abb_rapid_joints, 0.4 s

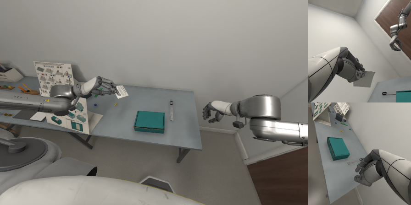R joints 71 80 -94 141 39 -39 54, 492 -189 316, 0 0 -100, 70 71 1, 10, tips 16 37 134, 25 64 136, 6 63 135, -11 64 132. L joints 49 105 -94 127 55 45 13, 492 338 401, 47 -61 -63, -39 50 -77, 0, tips 17 -42 134, 25 -54 136, 6 -57 135, -11 -51 131. Torso joints 916. Base. Head 14 49. Camera 130 16 792, 64 16 -75, 25 -97 0
T_ROB_R: MoveAbsJ [70.7,80.0,-94.2,141.2,38.6,-39.1,53.9], vmax, fine, tool0;
T_ROB_R: g_MoveTo 9.8;
T_ROB_R: Set_thumb [16.4,37.4,134.4];
T_ROB_R: Set_index [24.6,63.5,135.7];
T_ROB_R: Set_middle [6.3,63.2,135.3];
T_ROB_R: Set_ring [-11.1,64.1,131.6];
T_ROB_L: MoveAbsJ [48.7,105.0,-93.9,127.4,55.1,44.7,12.5], vmax, fine, tool0;
T_ROB_L: g_MoveTo 0.0;
T_ROB_L: Set_thumb [17.2,-42.2,133.8];
T_ROB_L: Set_index [24.7,-54.4,135.8];
T_ROB_L: Set_middle [6.1,-57.2,134.6];
T_ROB_L: Set_ring [-11.2,-51.0,130.8];
Set_torso [916.1];
Set_base [0.0,0.0,0.0];
Set_head [14.2,48.6];

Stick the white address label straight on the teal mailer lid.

T_ROB_R: MoveAbsJ [70.8,79.9,-94.2,141.2,38.6,-39.3,54.0], vmax, fine, tool0;
T_ROB_R: g_MoveTo 9.9;
T_ROB_R: Set_thumb [15.9,37.3,134.3];
T_ROB_R: Set_index [24.7,64.0,135.0];
T_ROB_R: Set_middle [6.2,63.5,134.7];
T_ROB_R: Set_ring [-11.1,64.0,131.6];
T_ROB_L: MoveAbsJ [48.7,104.9,-94.0,127.2,54.9,44.9,12.7], vmax, fine, tool0;
T_ROB_L: Set_thumb [15.2,-45.2,132.8];
T_ROB_L: Set_index [24.2,-52.7,134.5];
T_ROB_L: Set_middle [5.9,-56.5,133.8];
T_ROB_L: Set_ring [-11.2,-50.8,130.8];
Set_base [-2.5,-15.0,0.0];
